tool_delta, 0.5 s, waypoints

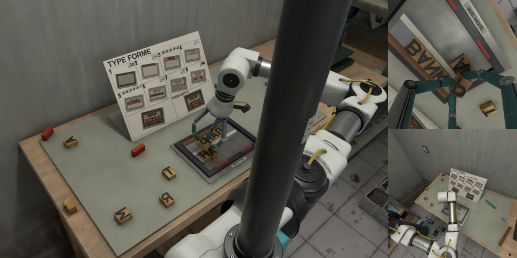R 86 769 801, -18 98 9, -47 0 -88, 26, tips 0 -3 199, 26 14 199, -23 13 200. Base. Camera 854, 4 67 74, 100 -5 0

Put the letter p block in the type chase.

R527473495506498526485t500501500i489498497m510498498 B500500500
